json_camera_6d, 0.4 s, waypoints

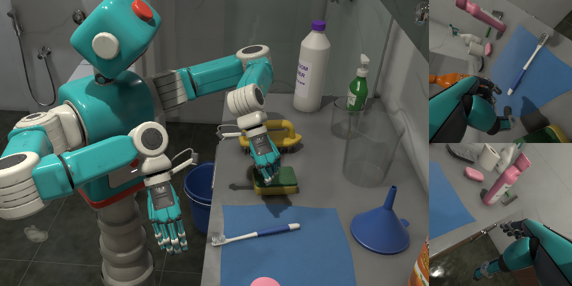R -61 151 721, 16 79 59, 23 55 -80, 63, tips 10 -8 81, 14 69 82, 3 70 83, -8 70 80, -19 69 68. L 102 73 876, 18 77 61, -28 -55 79, 13, tips 11 -15 72, 11 -47 73, 4 -29 49, -7 -26 44, -14 -26 39. Camera 654, 1 -82 -58
{"right": {"position": [-0.061, 0.151, 0.721], "rotation": [0.961, -0.263, 0.089, 0.226, 0.555, -0.801], "gripper": 0.063, "thumb": [0.010, -0.008, 0.081], "index": [0.014, 0.069, 0.082], "middle": [0.003, 0.070, 0.083], "ring": [-0.008, 0.070, 0.080], "little": [-0.019, 0.069, 0.068]}, "left": {"position": [0.102, 0.073, 0.876], "rotation": [-0.942, 0.314, -0.118, -0.281, -0.549, 0.787], "gripper": 0.013, "thumb": [0.011, -0.015, 0.072], "index": [0.011, -0.047, 0.073], "middle": [0.004, -0.029, 0.049], "ring": [-0.007, -0.026, 0.044], "little": [-0.014, -0.026, 0.039]}}

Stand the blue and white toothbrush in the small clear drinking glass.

{"right": {"position": [-0.061, 0.151, 0.721], "rotation": [0.961, -0.263, 0.088, 0.226, 0.556, -0.800], "gripper": 0.063, "thumb": [0.010, -0.008, 0.081], "index": [0.014, 0.069, 0.082], "middle": [0.003, 0.070, 0.083], "ring": [-0.008, 0.070, 0.080], "little": [-0.019, 0.069, 0.068]}, "left": {"position": [0.083, 0.159, 0.838], "rotation": [-0.926, 0.376, -0.042, -0.264, -0.562, 0.784], "gripper": 0.013, "thumb": [0.011, -0.015, 0.071], "index": [0.011, -0.047, 0.073], "middle": [0.005, -0.028, 0.049], "ring": [-0.007, -0.026, 0.044], "little": [-0.014, -0.026, 0.039]}}
